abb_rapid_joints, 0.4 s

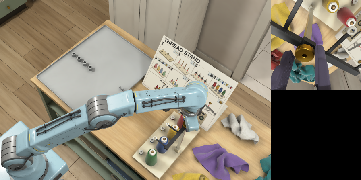R joints 39 52 1 42 -33 106 -30, 583 -412 299, 0 1 -100, 66 75 1, 35. Torso joints 591. Base. Camera -21 -639 1464, 42 34 -84, 66 -75 2
MoveAbsJ [38.6,51.8,0.7,41.7,-33.4,105.6,-30.2], vmax, fine, tool0;
g_MoveTo 35.3;
Set_torso [590.9];
Set_base [0.0,0.0,0.0];

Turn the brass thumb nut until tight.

MoveAbsJ [42.8,49.2,11.4,47.8,-40.6,102.1,-72.3], vmax, fine, tool0;
